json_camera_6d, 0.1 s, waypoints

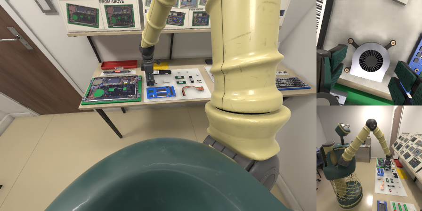R -63 -188 773, 0 58 81, 15 80 -58, 80. Base. Head -27 54. Camera 541, 0 -59 -81
{"arm": {"position": [-0.063, -0.188, 0.773], "rotation": [0.988, -0.127, 0.089, 0.155, 0.803, -0.576], "gripper": 0.080}, "base": [0.000, 0.000, 0.000], "head": [-0.471, 0.938]}

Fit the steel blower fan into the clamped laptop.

{"arm": {"position": [-0.063, -0.187, 0.773], "rotation": [0.989, -0.120, 0.087, 0.148, 0.804, -0.576], "gripper": 0.051}, "base": [0.000, 0.000, 0.001], "head": [-0.466, 0.938]}
